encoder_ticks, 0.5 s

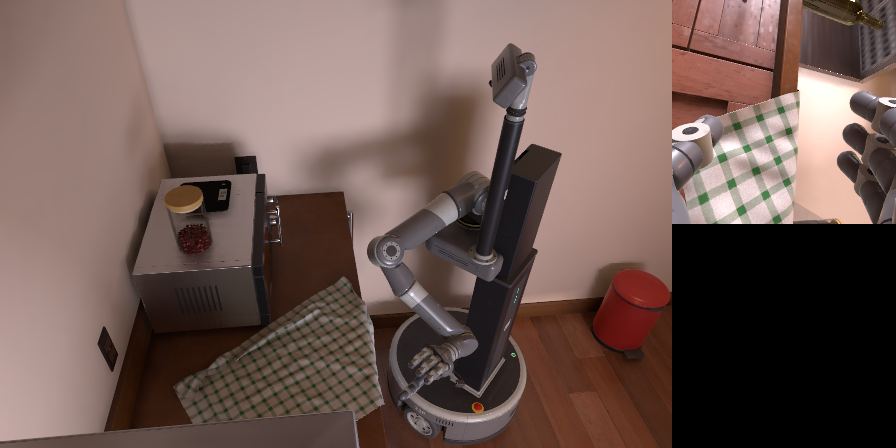R joints -68 98 43 112 30 -147 -7, -95 590 856, 7 97 22, -25 -20 95, 105, tips 0 -65 176, 30 64 179, 0 63 178, -30 63 178. Torso joints 752. Camera -479 1373 2166, 50 -58 -64, -77 -64 -1
1278,3161,2533,3324,2389,373,1967,105,0,-65,176,30,64,179,0,63,178,-30,63,178,752

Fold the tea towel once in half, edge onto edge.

1257,3185,2469,3240,2400,409,1953,116,0,-71,176,30,68,179,0,69,179,-30,69,178,755
